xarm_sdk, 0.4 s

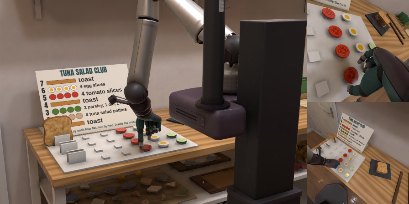R 380 134 47, 0 0 -100, 67 -74 0, 41, tips 15 8 124, 15 85 125, 6 44 75, -10 40 66, -22 39 60. Base. Camera -831 708 529, 87 -44 -24, -45 -89 -1
arm.set_servo_cartesian([379.7, 134.1, 47.3, 179.9, -0.1, 42.4])
arm.set_gripper_position(367)
arm.move_thumb(15.3, 8.1, 124.3)
arm.move_index(15.0, 85.3, 125.3)
arm.move_middle(6.3, 43.7, 74.7)
arm.move_ring(-10.0, 40.2, 66.0)
arm.move_little(-21.6, 39.2, 59.7)
base.move(0.0, 0.0, 0.0)

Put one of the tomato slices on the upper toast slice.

arm.set_servo_cartesian([380.2, 134.3, 27.2, 179.9, 0.0, 42.4])
arm.set_gripper_position(368)
arm.move_thumb(15.2, 7.9, 124.3)
arm.move_index(14.9, 85.5, 125.3)
arm.move_middle(6.3, 43.2, 74.5)
arm.move_ring(-10.0, 40.2, 66.4)
arm.move_little(-20.9, 39.1, 59.5)
base.move(-0.1, 0.2, 0.0)
